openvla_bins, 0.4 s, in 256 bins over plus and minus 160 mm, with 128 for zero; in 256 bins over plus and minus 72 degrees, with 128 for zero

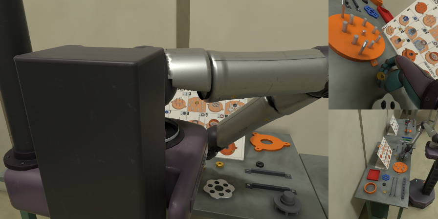R 107 243 944, 2 93 36, -33 -34 88, 22, tips 15 27 124, 24 64 125, 7 64 125, -10 40 61, -21 40 55. Base. Camera 586, -1 -93 -36

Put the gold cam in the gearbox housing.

128 120 125 128 121 125 21 128 128 128 128 128 128 128 128 128 128 129 126 128 129 126 128 128 128
